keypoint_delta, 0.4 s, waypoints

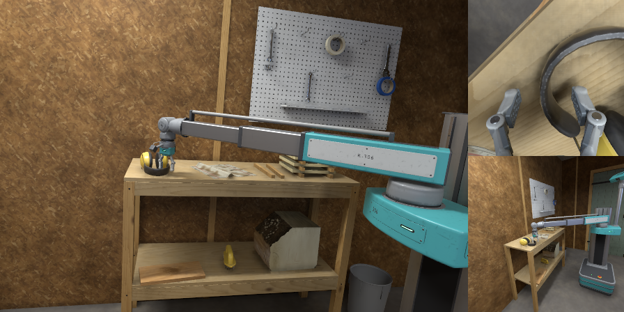R -276 331 1409, 0 100 1, -90 0 43, 50. Camera 1242, 1 17 98, 100 -8 0

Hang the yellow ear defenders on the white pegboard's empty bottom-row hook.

R500515500
